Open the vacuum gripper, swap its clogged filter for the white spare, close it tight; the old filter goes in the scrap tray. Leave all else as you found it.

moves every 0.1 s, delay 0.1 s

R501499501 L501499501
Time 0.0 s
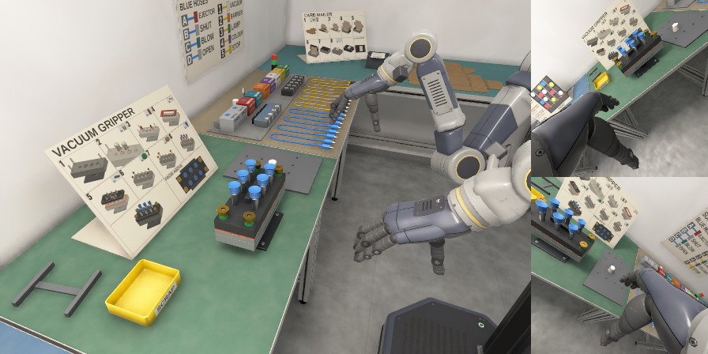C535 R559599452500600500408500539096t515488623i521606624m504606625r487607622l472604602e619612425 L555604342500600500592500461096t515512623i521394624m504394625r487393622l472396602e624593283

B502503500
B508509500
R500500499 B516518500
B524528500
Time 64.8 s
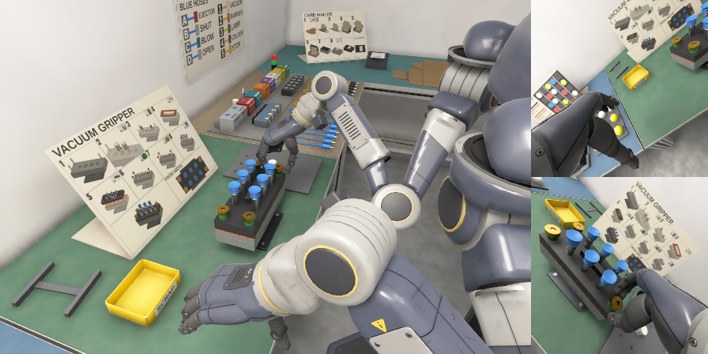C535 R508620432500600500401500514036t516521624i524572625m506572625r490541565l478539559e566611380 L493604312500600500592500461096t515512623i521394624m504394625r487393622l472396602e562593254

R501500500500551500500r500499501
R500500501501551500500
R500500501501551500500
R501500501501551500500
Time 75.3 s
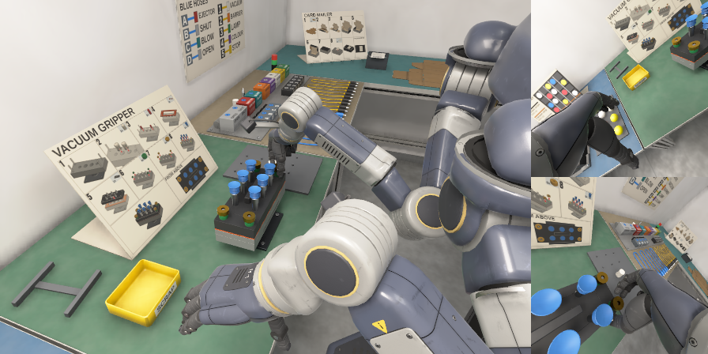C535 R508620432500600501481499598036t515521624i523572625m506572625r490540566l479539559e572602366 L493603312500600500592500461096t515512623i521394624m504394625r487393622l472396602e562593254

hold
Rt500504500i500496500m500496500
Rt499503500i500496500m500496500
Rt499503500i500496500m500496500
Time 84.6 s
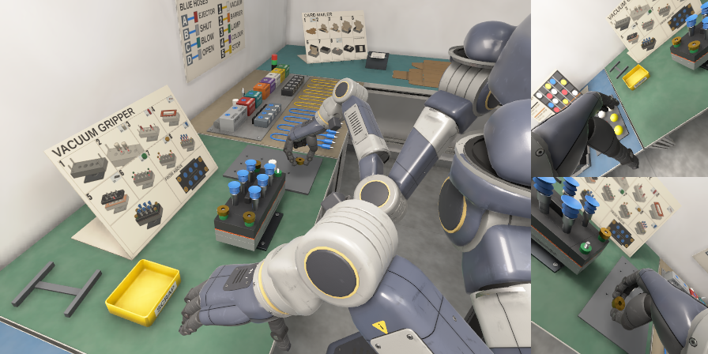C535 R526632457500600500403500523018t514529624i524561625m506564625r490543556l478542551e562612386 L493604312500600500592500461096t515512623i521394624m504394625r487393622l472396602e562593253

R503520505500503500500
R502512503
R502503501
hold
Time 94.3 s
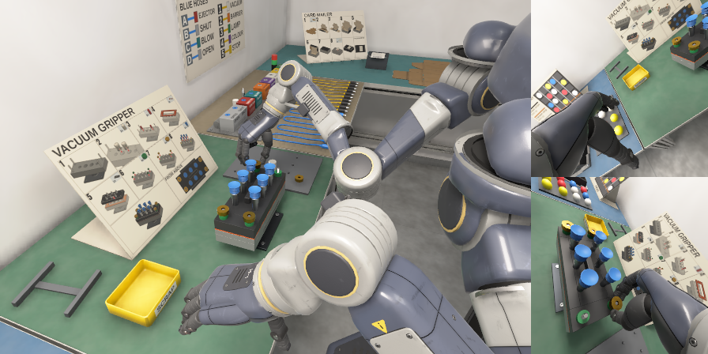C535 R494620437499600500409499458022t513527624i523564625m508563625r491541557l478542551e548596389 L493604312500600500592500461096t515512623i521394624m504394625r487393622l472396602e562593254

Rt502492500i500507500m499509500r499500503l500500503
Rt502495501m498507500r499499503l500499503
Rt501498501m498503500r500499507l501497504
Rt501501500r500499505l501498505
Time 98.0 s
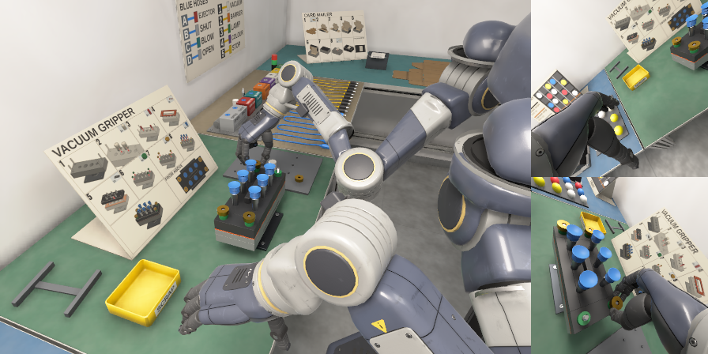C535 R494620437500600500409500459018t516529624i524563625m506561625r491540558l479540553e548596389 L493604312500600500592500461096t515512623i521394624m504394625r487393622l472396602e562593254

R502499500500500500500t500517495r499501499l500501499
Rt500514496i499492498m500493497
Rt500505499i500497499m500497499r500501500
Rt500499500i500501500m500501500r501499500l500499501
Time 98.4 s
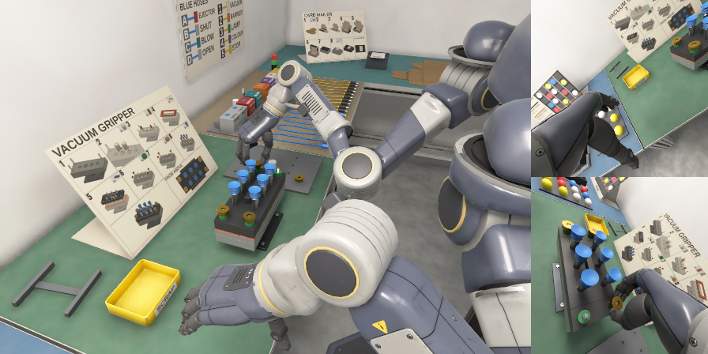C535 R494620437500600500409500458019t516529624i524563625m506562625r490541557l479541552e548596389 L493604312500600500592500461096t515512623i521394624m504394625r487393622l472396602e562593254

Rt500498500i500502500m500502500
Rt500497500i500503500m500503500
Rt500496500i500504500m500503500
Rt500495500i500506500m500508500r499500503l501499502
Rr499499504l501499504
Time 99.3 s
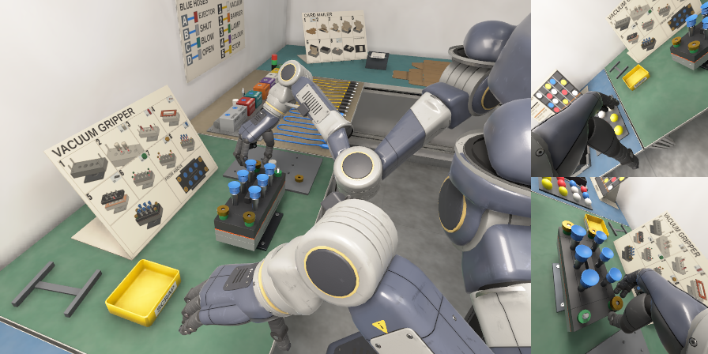C535 R494620437500600500409500458035t516522624i524572625m506572625r490540564l478539556e548596389 L493604312500600500592500461096t515512623i521394624m504394625r487393622l472396602e562593254

R501500500500540500500e520503467
R501499500500549500500l500500502
R501498500500551500500
R501499501501551500500e527499470
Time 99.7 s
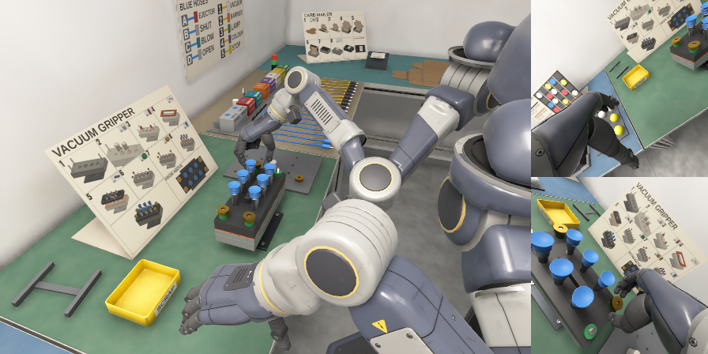C535 R494620437500600500400500507036t515521624i524572625m506572625r490540566l478539558e555597378 L493604312500600500592500461096t515512623i521394624m504394625r487393622l472396602e562593253

R501500501501550500500
R501500500501549500500
R501499500501548500500
R500498501501534500500
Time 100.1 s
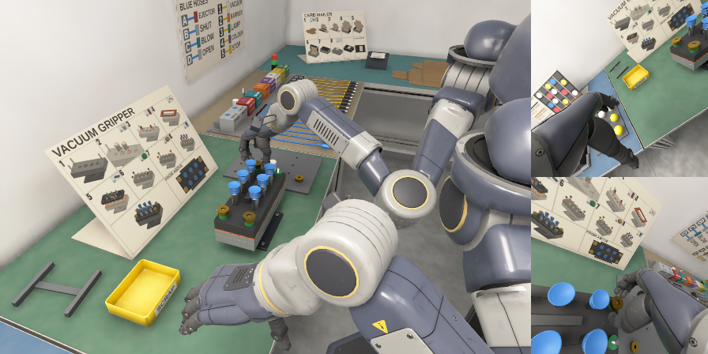C535 R494620437501600499433501574036t515521624i524572625m506572625r490540566l478539559e564596368 L493603312500600500592500461096t515512623i521394624m504394625r487393622l472396602e562593254

R500498501501514500500
R501499501501503500500
hold
Rt500501500i500498500m500498500
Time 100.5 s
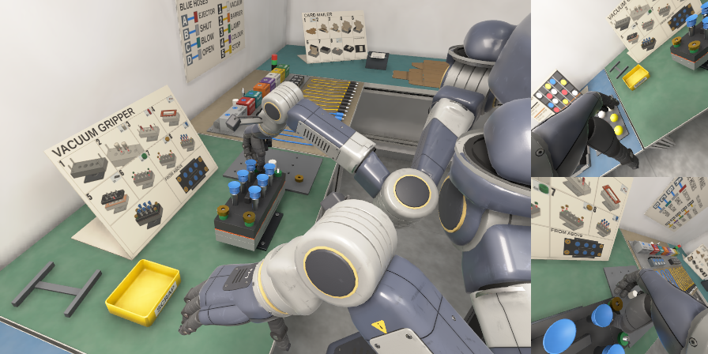C535 R493620437500600500458500591036t515521624i524572625m506572625r490540566l478539559e563595367 L493604312500600500592500461096t515512623i521394624m504394625r487393622l472396602e562593254

Rt500504500i500495500m500495500
Rm500495500
Rt500504500i500495500m500495500
Rt500504500i500495500m500495500
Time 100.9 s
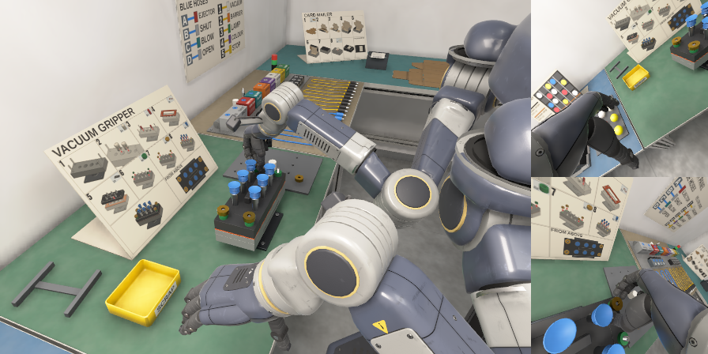C535 R493620437500600501458499591028t515524624i524567625m506568625r490540566l478539559e563595367 L493603312500600500592500461096t515512623i521394624m504394625r487393622l472396602e562593254

Ri500495500m500495500
Rt500499500i500495500m500495500
Rt500501500i499499500m500499500
Rt501509498i499496498m500497498r500500499l501500499
Rt502517495i498493497m500494496r500500497l501500497
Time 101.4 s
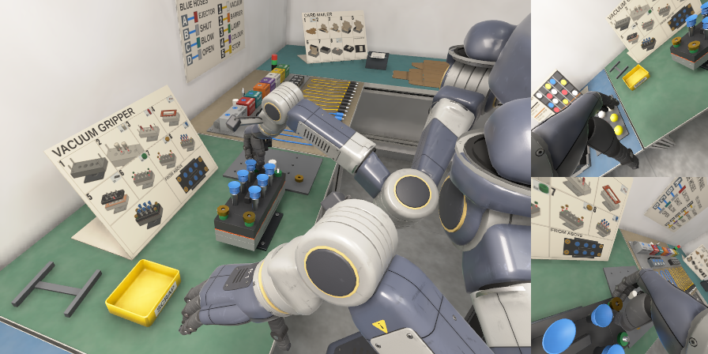C535 R493620437500600501458499591022t515526624i524563626m506563626r490540566l478539559e563595367 L493603312500600500592500461096t515512623i521394624m504394625r487393622l472396602e562593254

R502500500500499500500t502520494i499490497m499491496
R502500500499485500500r500500497l501500497
R501500501499465500500r500500497e502508504
R501500501500454500500m500492497l500500498e498514513
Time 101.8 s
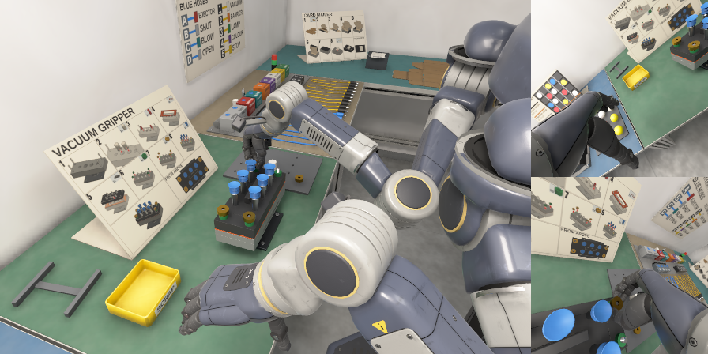C535 R494620437501600500443501582018t516529624i524562625m505562625r490540562l479539556e564595367 L493603312500600500592500461096t515512623i521394624m504394625r487393622l472396602e562593254

R501499501500450500500t500517495r500500497l500500498
R501499501500449500500
R501500501500449501500r500501497l500501498
R501500501500448501500e470491531
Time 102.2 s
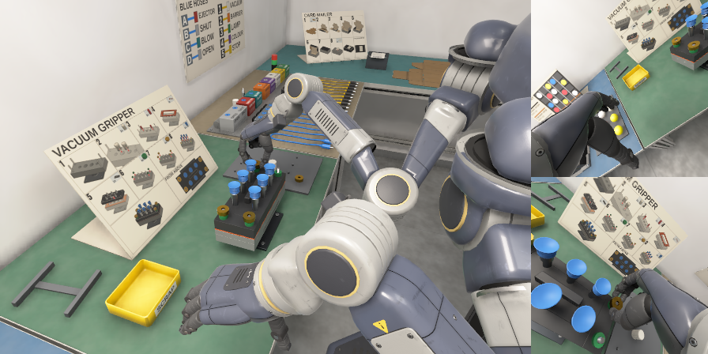C535 R494620437501600501402501521018t516529624i525562625m505561625r490540559l479539553e559599375 L493604312500600500592500461096t515512623i521394624m504394625r487393622l472396602e562593254

R501500501499448500500
R501499501499462500500t499518494r500501499l500501499
R502499501499484500500
hold
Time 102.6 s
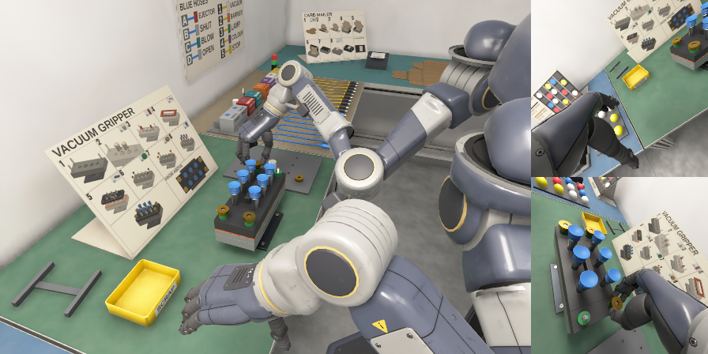C535 R494620437500600500409500459017t517529624i525562625m505561624r490541557l478541552e548597389 L493604312500600500592500461096t515512623i521394624m504394625r487393622l472396602e562593254

R501500501500500500500r499501499l500501499
R501500501
Rt498517495m500493497
Rt499508498i499496499m500497499
Rt500499500i500501500m500501500r501500500l500499501
Rt500498500i500502500m500502500
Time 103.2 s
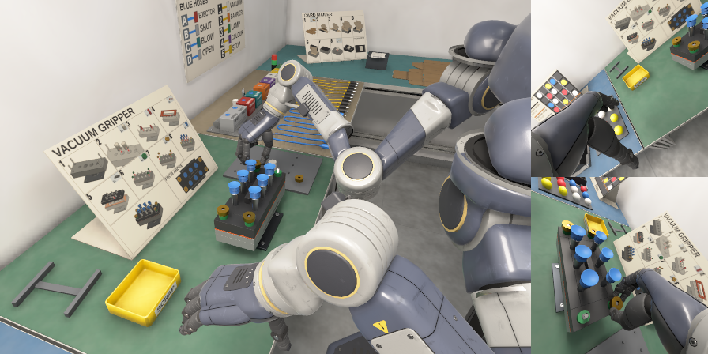C535 R494620437500600500409500458019t516528624i525563626m505562625r490542556l478542551e548596389 L493603312500600500592500461096t515512623i521394624m504394625r487393622l472396602e562593254

Rt500497500i500503500m500503500
Rt500497500i500503500m500504500
Rt499494500i500508500m500508500r500499502l501500501
Rt499496500i499507499r500499506l501499504
Rm501504500l500499503
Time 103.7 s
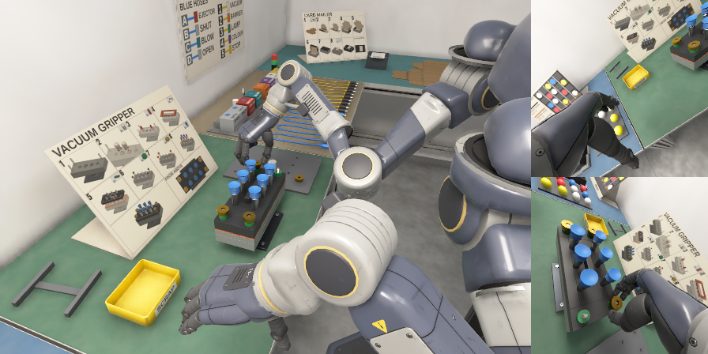C535 R494620437500600500409500458029t516524624i525568626m505567625r491541557l478541552e548596389 L493604312500600500592500461096t515512623i521394624m504394625r487393622l472396602e562593254

Ri499501500l501497503
Rm501501500r499500502l501498503
R501499500500513500500r499500502e505498487
R501499500500535500500r500500502
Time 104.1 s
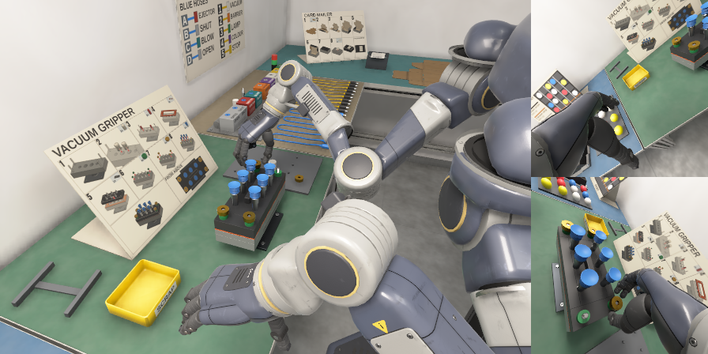C535 R494620437500600500409500458035t516522624i524572625m506572625r490541562l479538556e548596389 L493603312500600500592500461096t515512623i521394624m504394625r487393622l472396602e562593254

R502499500500548500500r500500502l500500501e525504463
R502499500500551500500r500500502
R501499500500550500500l500501501
R501500501501549500500e523497475
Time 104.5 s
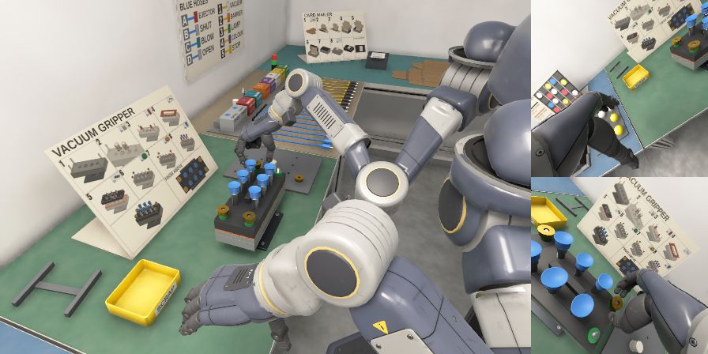C535 R494620437501600500402501521036t516522624i524572625m507572625r490541565l479538558e557597375 L493604312500600500592500461096t515512623i521394624m504394625r487393622l472396602e562593253

R501500501501549500500l500501501
R500499500501549500500
R500498500502540500500
R501498501502520500500
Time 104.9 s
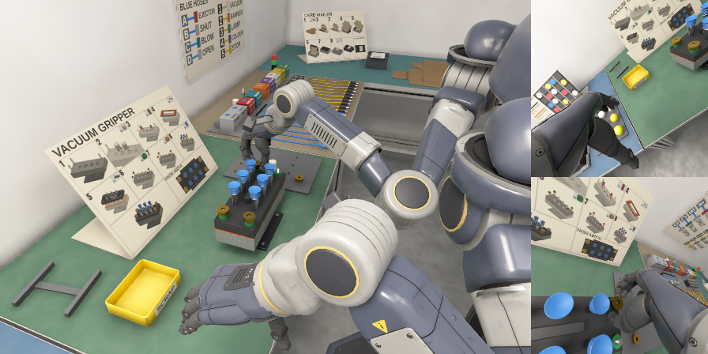C535 R494620437501600499442501582036t516522624i524572625m507572625r490541566l479539559e564595368 L493604312500600500592500461096t515512623i521394624m504394625r487393622l472396602e562593254

hold
hold
R501500500500500500500
hold
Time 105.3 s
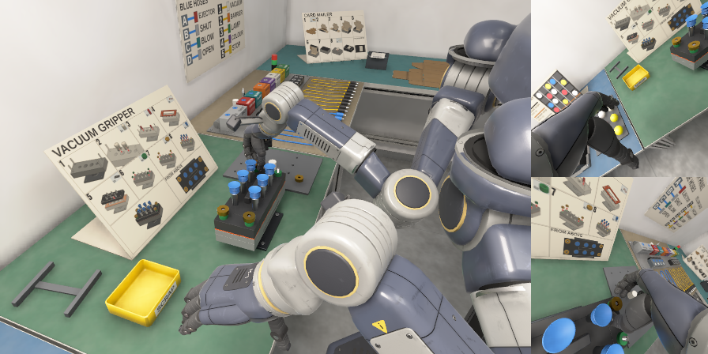C535 R494619437500600501458499591036t516522624i524572625m507572625r490541566l479539559e563595368 L493603312500600500592500461096t515512623i521394624m504394625r487393622l472396602e562593254

hold
hold
Rt499502500i500497500m500497500
Rt499504500i500495500m500496500
Ri500495500m500496500
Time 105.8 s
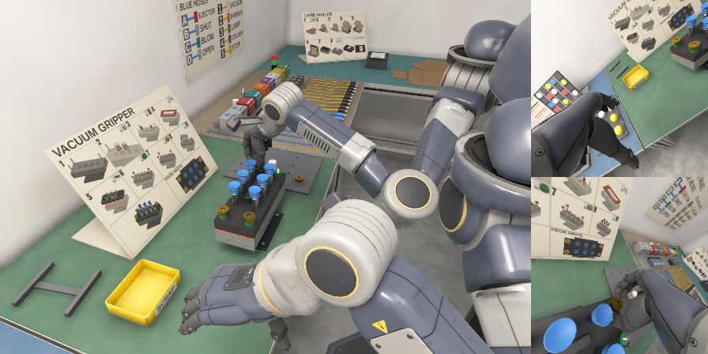C535 R494620437500600501458499591034t515522624i524571625m507572625r490541566l479539559e563595368 L493604312500600500592500461096t515512623i521394624m504394625r487393622l472396602e562593254

Rt500503500i500495500m500496500
Rt500503500i500495500m500496500
Rt500503500i500495500m500496500
Rt500503500i500495500m500496500
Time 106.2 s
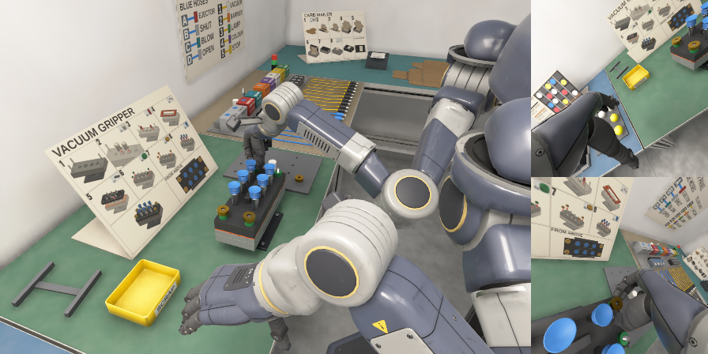C535 R494620437500600501458499591024t515526624i524565625m507566625r490541566l479539559e563595368 L493603312500600500592500461096t515512623i521394624m504394625r487393622l472396602e562593254

Rt500499500i500500499m500496500
Rt501505499i499496499m500498499
Rt501513497i499493498m499496498r500500497l500500498
R502500500499498500500t501514496i499492498m499495497l501500497
R502500500499481500500r500500497
R501500501500462500500i498492498m500494498r500500497l501501497
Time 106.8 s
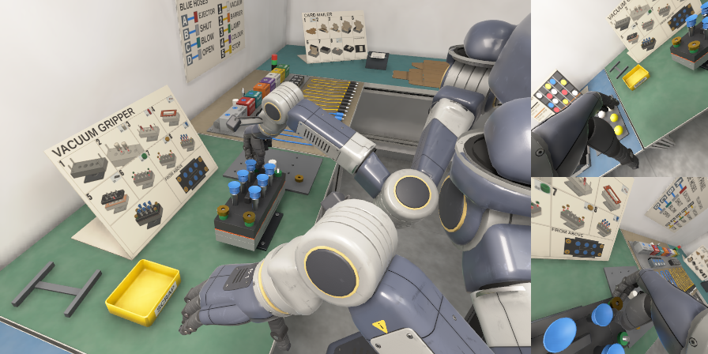C535 R494620437501600500457500590019t515529624i524562625m506563625r490541563l479539557e563595368 L493604312500600500592500461096t515512623i521394624m504394625r487393622l472396602e562593254

R501499501500453500500t501513497i498491498m500493498e494502505
R502499501500452500500t501515496i498490497m500492498r500500497l500500498
R502499501500451501500t501518495i498489496m500492497r500501497l500500498
R502500501499449500500l500500498
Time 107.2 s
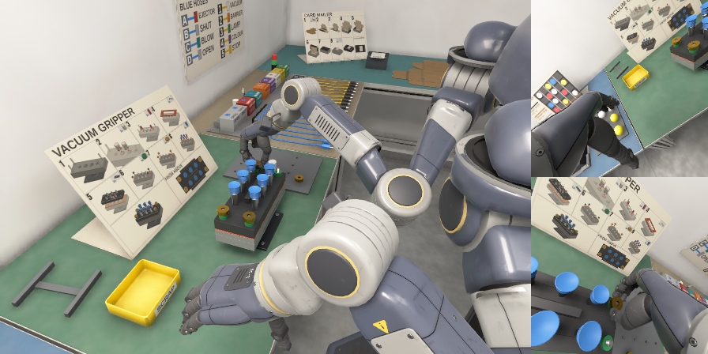C535 R494620437501600500411500546018t516529624i524562626m506563625r490541560l479540554e561596370 L493603312500600500592500461096t515512623i521394624m504394625r487393622l472396602e562593253

R502500501499448500500r500501497l500501498e470494536
R501499501500449500500
R501499501500464501500r500501498l500501499
hold
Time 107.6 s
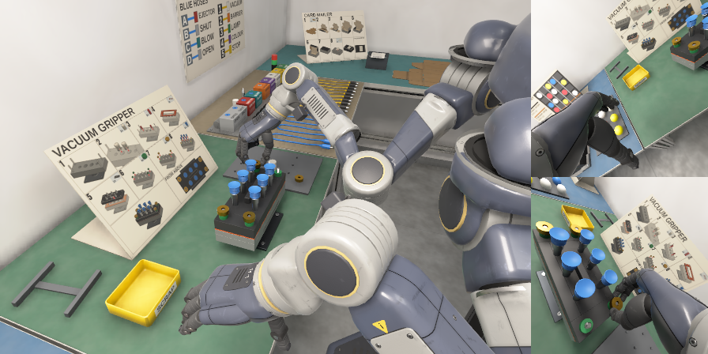C535 R494620437500600501405500470018t516529624i524561625m506562625r490542557l479541552e549595385 L493603312500600500592500461096t515512623i521394624m504394625r487393622l472396602e562593254

R502499501499497500500
Rt499519494r499501499l500501499
Rt499517495
Rt498511497i499493498m501496499
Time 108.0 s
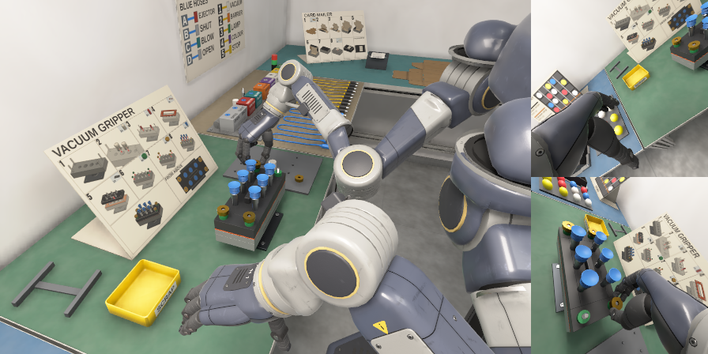C535 R494620437499600500409499457018t516529624i524562625m506562625r490543556l478542551e547595389 L493604312500600500592500461096t515512623i521394624m504394625r487393622l472396602e562593254

Rt500505499i499497499m500498499
Rt501500500i500501500m500500499r501500500l500499501
R501500501t501498500i500501500m499501500
Rt500497500i500502500m500502500
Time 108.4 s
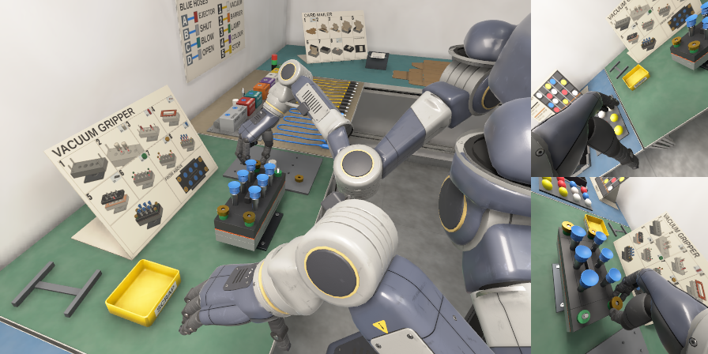C535 R494619437499600500409500458021t516528624i524564626m506564625r490543556l478541551e547595389 L493603312500600500592500461096t515512623i521394624m504394625r487393622l472396602e562593254

Rt500496500i500503500m500503500
Rt500494500i499509500m500507500r500498504l501499502
Rt500496500m500506500l501499503
Rt499498500i500505499m501504500r499498507
Rl500499505
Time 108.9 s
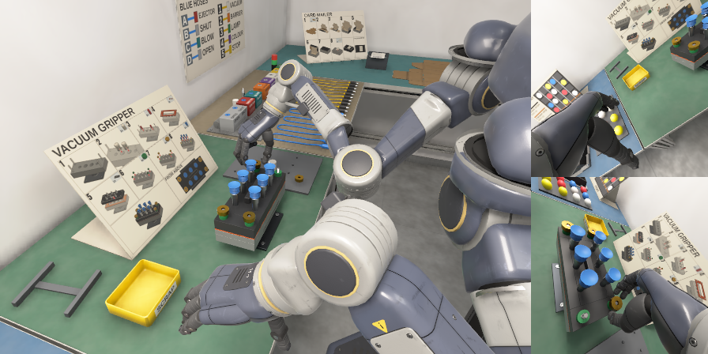C535 R494620437500600500409500458034t516522624i524571626m505570625r491541559l478540553e547595389 L493603312500600500592500461096t515512623i521394624m504394625r487393622l472396602e562593254

R502499500500501500500r500500504
R501500500500516500500r500500502l500499504e507500486
R501500500500536500500r500500502
R502499500500548500500e526503463
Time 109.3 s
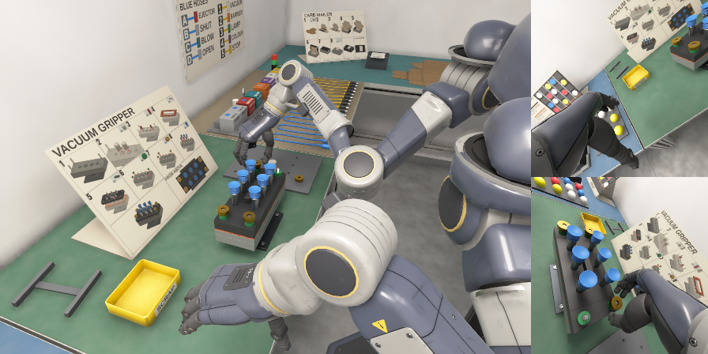C535 R494620437500600500406500467036t515522624i524573625m506571625r490540564l478539558e548595386 L493604312500600500592500461096t515512623i521394624m504394625r487393622l472396602e562593254

R502499500500551500500r500500501
R501500501501551500500
R500500501501550500500m500501500
R500499501501549500500
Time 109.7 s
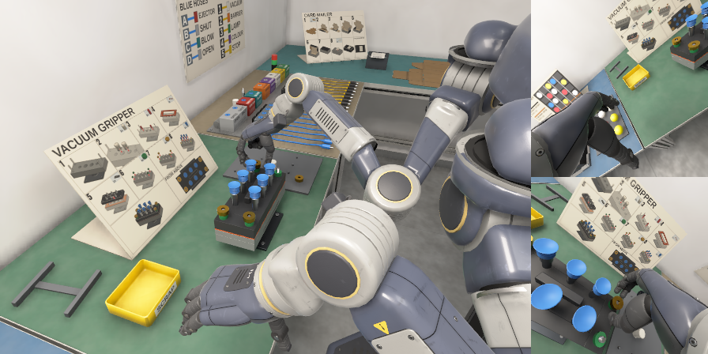C535 R494620437501600500409501541036t515522624i524573625m506571625r490540566l478539559e560596371 L493603312500600500592500461096t515512623i521394624m504394625r487393622l472396602e562593254

R501499500501549500500e505491489
R501498500501538500500
R500498500501518500500
hold
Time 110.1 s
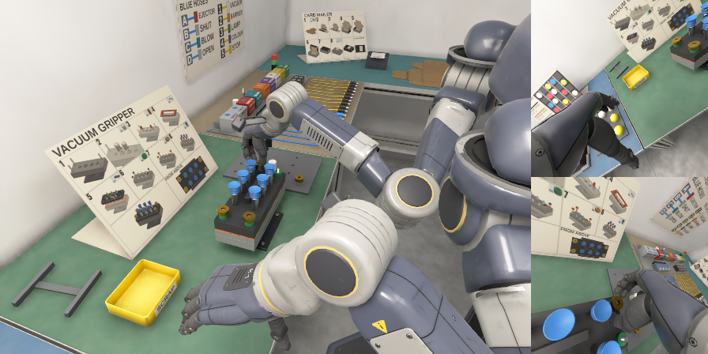C535 R494620437500600500454500589036t515522624i524573625m507572625r490540566l478539559e563594367 L493604312500600500592500461096t515512623i521394624m504394625r487393622l472396602e562593254

hold
hold
Rt500505500i500497500m500496500
hold
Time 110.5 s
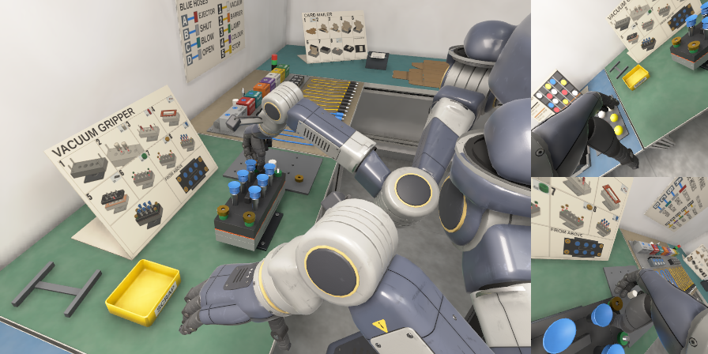C535 R494620437501600500458500591036t515522624i524573625m507572625r490540566l478539559e563593367 L493603312500600500592500461096t515512623i521394624m504394625r487393622l472396602e562593254

Ri500497500m500496500
Rt500504500i500497500m500496500
Rm500496500
Rt500504500i500497500m500496500
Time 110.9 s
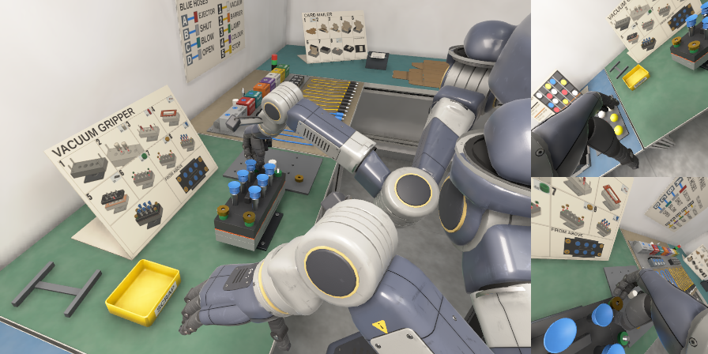C535 R494620437501600500458500591025t515527624i524568625m506567625r490540566l478539559e563594367 L493603312500600500592500461096t515512623i521394624m504394625r487393622l472396602e562593254

Rt500499500i500497500m500496500
Ri500497501m500501500
R501500501500489500500i500497501m500501500
R502500501499469500500i500496500e503511505
R502499500499456501500i500494500e500516512
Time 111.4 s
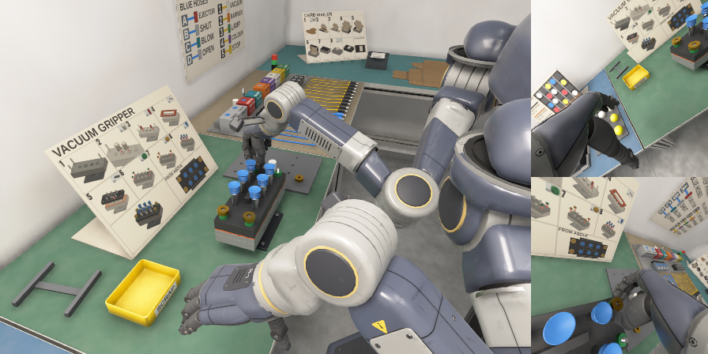C535 R493620437501600500446500584023t515527624i524564626m507566625r490540566l478539559e563594367 L493604312500600500592500461096t515512623i521394624m504394625r487393622l472396602e562593254

R502499501500452501500t500501500i500498500
R502499501500451500500t500508499i499496499m500496499
R501499500500449500500t501516496i498492497m499493498r500500497l501501498
R501499501499448501500t502520494i498489496m499491497e470491529
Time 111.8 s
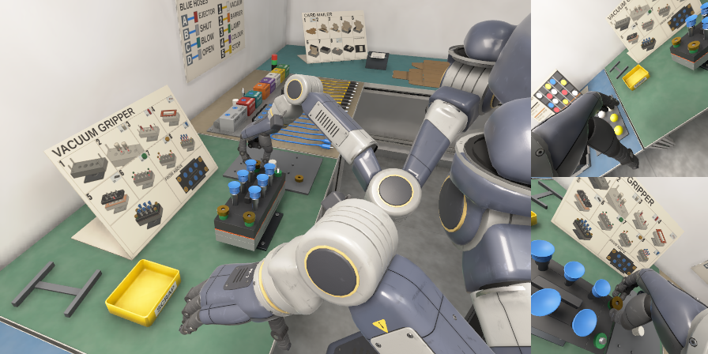C535 R494620437501600501404501526020t515529624i524563626m506564625r490540566l478539559e560599374 L493603312500600500592500461096t515512623i521394624m504394625r487393622l472396602e562593254

R501499501499449501500t501519494r500500497l501501497e468486533
R501498501499457501500t501520494i498489497m500491497r500500497
R501498501499476501500l500500498
Rt500520494r500500497l500500498
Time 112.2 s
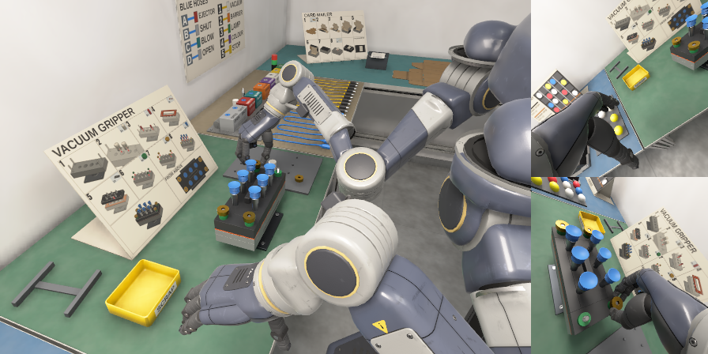C535 R494620437500600501408500460018t516530624i524562626m506563625r490540561l479540556e548595387 L493604312500600500592500461096t515512623i521394624m504394625r487393622l472396602e562593254

hold
Rt499518494i498490496m500493497r500501497l500501498
R501499501t499514496i498492497m500495498l500501498
Rt499512497i499493498
Rt499505499i500497499m500498499r500499500l500499500
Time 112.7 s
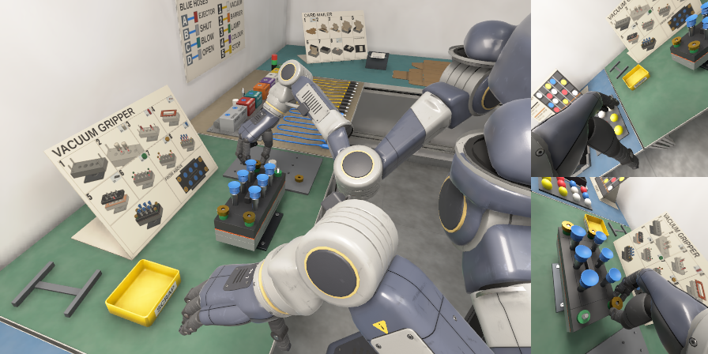C535 R494620437499600500409500458018t516529625i524562626m506563625r490541558l478541553e547595389 L493603312500600500592500461096t515512623i521394624m504394625r487393622l472396602e562593254

Rt500499500i500500501m500501500r500499501l500499501
Rt500498500i500502500m500502500
Rt500497500i499503500m500503500r500500501
Rt500497500i500504500m500504500
Rt499494500i499510499m500507500r500500502l500500502
Rt499496500i500507499l501499503
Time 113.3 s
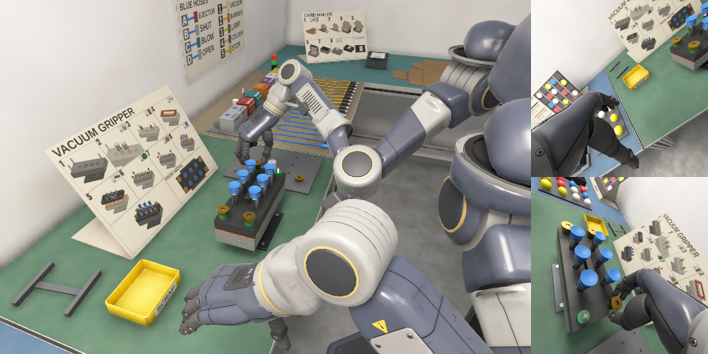C535 R494619437499600500409499458027t516525625i524567626m506568625r490540559l478540554e547595389 L493603312500600500592500461096t515512623i521394624m504394625r487393622l472396602e562593254

Rr500500502l501498503
Rr500500502l501499503
R501500500500501500500r500500502
R501500500500518500500i500499500r500500502e508500485
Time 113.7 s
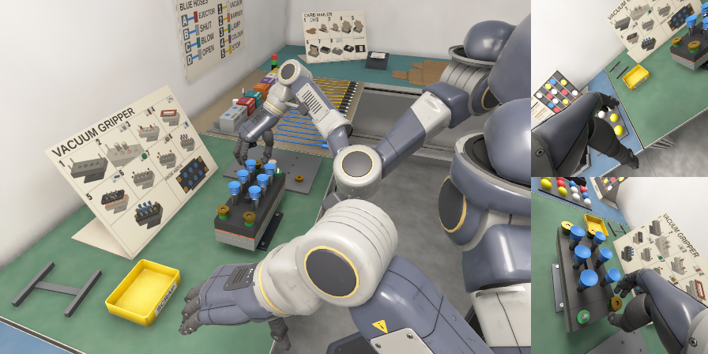C535 R494619437499600500409499458036t515522625i524573625m506572625r490540562l479538557e547595389 L493603312500600500592500461096t515512623i521394624m504394625r487393622l472396602e562593254

R502500500500538499500r500500502l500500501
R502499500500549500500m501500500r500500502l500500501e527504463
R501499500501551500500r500500502
R501499500501551500500l500501501
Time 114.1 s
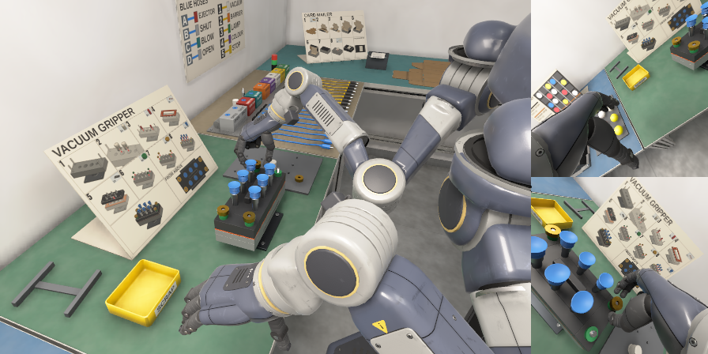C535 R494620437500600500401500514036t515522625i524572625m506572625r490540565l479538559e554596378 L493603312500600500592500461096t515512623i521394624m504394625r487393622l472396602e562593254

R501499501501550500500e521497476
R500499501501549500500
R500499501501549501500
R501499501501536501500
